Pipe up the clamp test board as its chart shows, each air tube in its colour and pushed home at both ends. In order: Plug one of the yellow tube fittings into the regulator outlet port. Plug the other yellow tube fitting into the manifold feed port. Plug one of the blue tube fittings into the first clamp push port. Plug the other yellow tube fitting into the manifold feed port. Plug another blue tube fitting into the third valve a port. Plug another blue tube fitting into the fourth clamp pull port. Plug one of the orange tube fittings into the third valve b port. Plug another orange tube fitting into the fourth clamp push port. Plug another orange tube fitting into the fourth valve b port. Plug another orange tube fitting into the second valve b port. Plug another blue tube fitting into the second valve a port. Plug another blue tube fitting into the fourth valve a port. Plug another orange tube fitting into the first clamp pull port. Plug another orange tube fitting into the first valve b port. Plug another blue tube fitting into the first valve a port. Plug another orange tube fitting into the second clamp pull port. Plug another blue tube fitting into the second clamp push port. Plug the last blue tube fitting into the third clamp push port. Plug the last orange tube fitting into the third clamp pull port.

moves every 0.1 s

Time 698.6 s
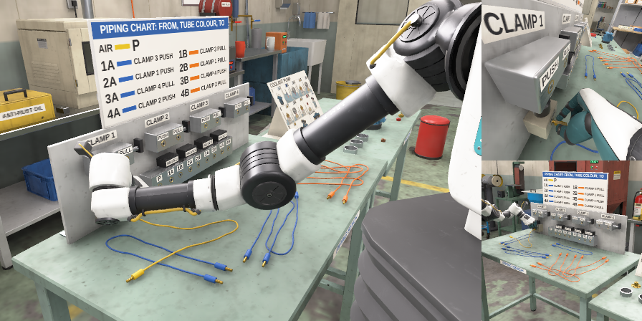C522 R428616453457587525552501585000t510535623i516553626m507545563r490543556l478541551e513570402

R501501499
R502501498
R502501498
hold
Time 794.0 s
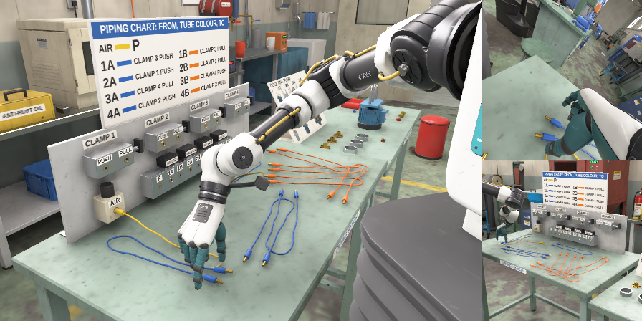C522 R486625406505600497456500410051t515502624i515591625m506544574r490540566l479539560e555539461

R500501499502499503500t500511500i500487500
Rt500513500i500488500
R500500498t500514500i500488500
Rt500512500i500488500
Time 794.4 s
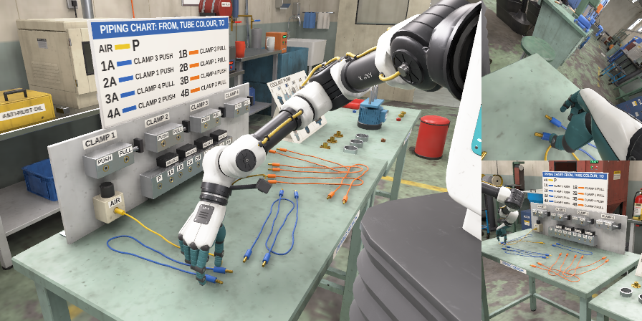C522 R486626406504600498457500410029t515516624i515576625m506544574r490540566l479539560e556540461

Rt500509500i500488500
Rt500508500i500495500
Rt500508500i500495500
Rt500502499i500495499m500500499r500500499l500500499
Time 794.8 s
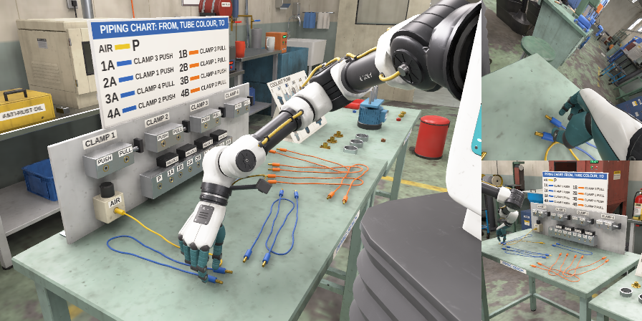C522 R486626406504600498457500410014t515526625i515568625m506544574r490540566l479539560e556540461

Rt499500500i500499500m499500500r500500499l501500500
Rt500503499i500497499m499500500
Rt501510498i501492498m500500498r500500498l500500498
Rt501500500i499501500m501500500r500500501l499500500
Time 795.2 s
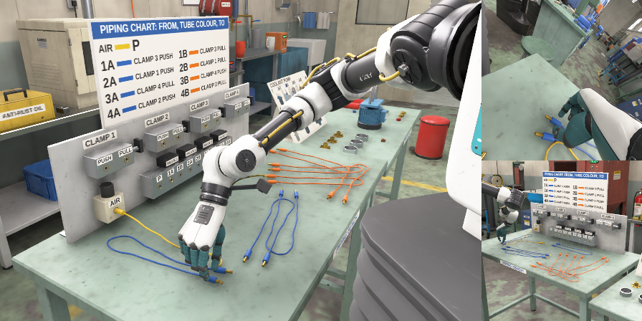C522 R486626406504600498457500410006t516531623i516561624m506543573r490540565l479539559e556540461

R501499499t500503499i500496499m501500500r500501500l500500499
Rt499497501i499503501m500500502r500500501l500500501
R501501499t500505499i501496499m500500499r500500499l501500500
R500505499t500509498i501492498m500500497r500500497l501501498
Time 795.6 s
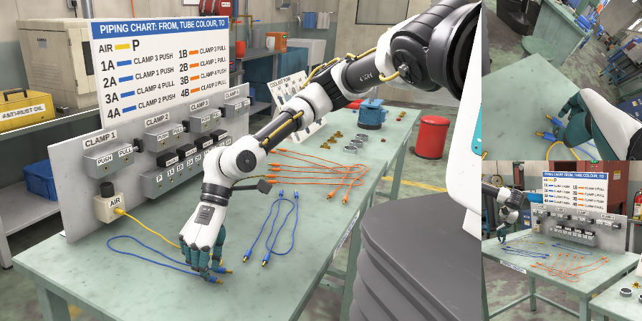C522 R486626406504600498457500410006t515532623i516561624m507543573r490540565l479539559e556540461

R500507498t500498501i500503501m500500501r500500501l500500501
R500506498i499506502
R500504499r500500502
R500503499
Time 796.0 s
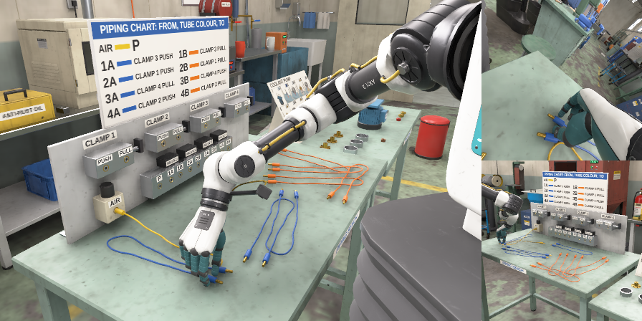C522 R486629406503600498457500410009t515529624i515564625m507543575r490540566l479539560e559547459

R500502499
hold
Ri500503500
R501502500i499503500
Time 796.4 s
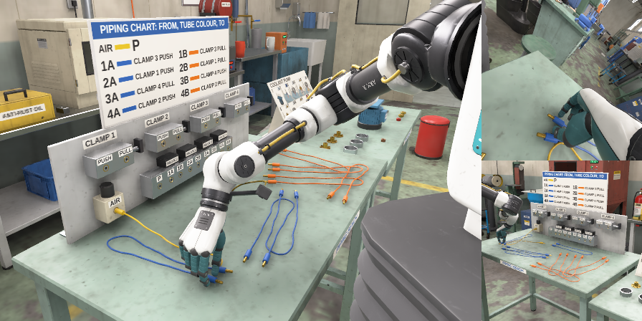C522 R486629406503600498457500410010t515529624i516564625m507543575r490540566l479539560e559548458

Rt500499500
Ri499503500
Rt500504501i500498501
hold
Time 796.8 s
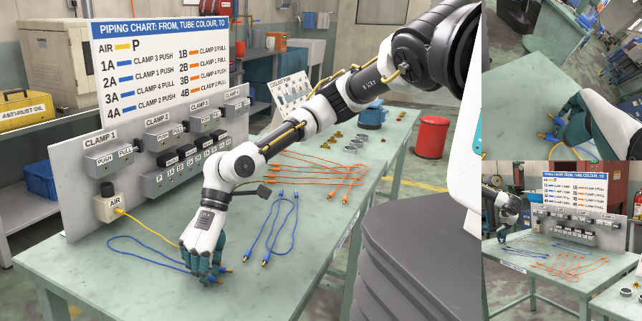C522 R486629406503600498457500410009t515530625i515564625m507543575r490540566l479539560e559547459

Rt500504500i500497500
Rt500507500i501493500
Rt500508499
Ri501495500
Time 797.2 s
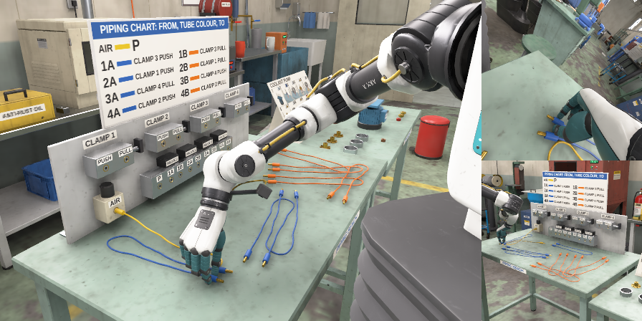C522 R486628406504600499457501410004t515532626i516558626m507543575r490540566l479539560e559547459

Rt500509499i501493500
Rt500509499
Rt500509497i501494497m500500499l500500499
Rt501515495i502488495m500500497r500500497l501500498
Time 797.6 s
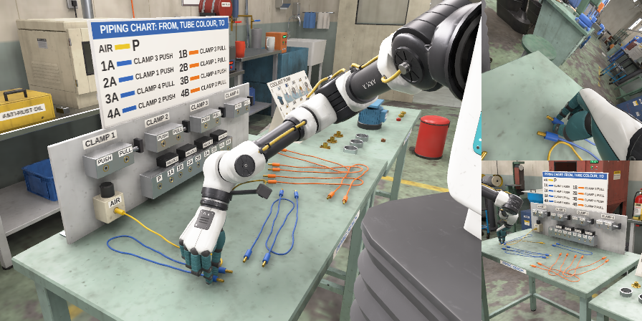C522 R486628406504600499457500410002t515533626i516556626m506543574r490540566l478539559e559547459

Rt502521492i503483492l501500497
Rm500500497r500500497
Rt502522493m500500497r500500497l501500497
Ri502483493m500500497r500500497
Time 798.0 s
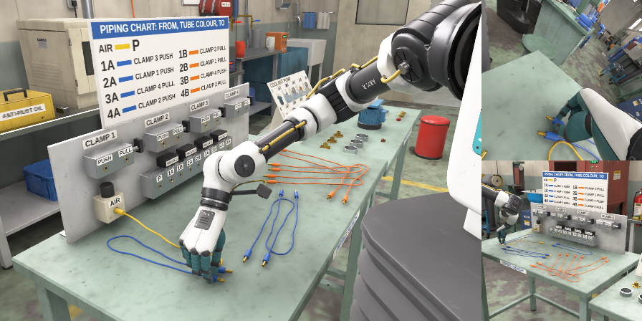C522 R486629406504600499457501410000t515534625i517555626m507543571r490540562l479539556e559547459

Rm500500497r500500497l500500498
Rm500500497r500500497l500500498
hold
Rt502521492m500500497r500501497l500501498
R500502498
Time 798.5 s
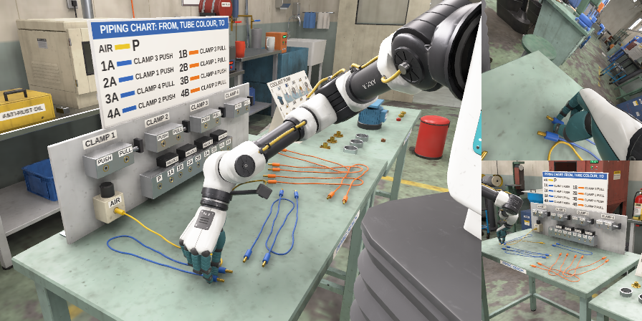C522 R486629406504600499457500410000t515534625i516555625m507544567r490540558l479539553e559547459

R500501498499500499500m500500497
R499500499498500496500m500501498r499501499l500501499
R498499499496500493500
R497499499495501491500
